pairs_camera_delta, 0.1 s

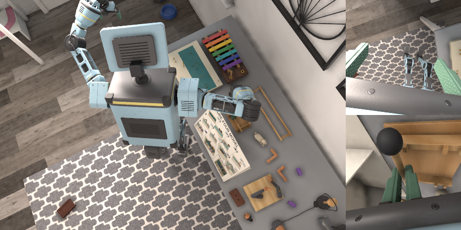R 398 16 1928, 4 79 61, 89 -31 34, 9. L -389 -613 1846, 13 29 95, 99 5 -15, 110. Base. Camera 1926, -12 -30 -95

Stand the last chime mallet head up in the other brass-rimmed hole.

R: position x=+6 y=-10 z=-19 rotation rx=-0.1 ry=+0.0 rz=+0.0 grip=-9 | L: position x=+0 y=+0 z=+0 | base forward=+0 left=+0 turn_left=+0.0
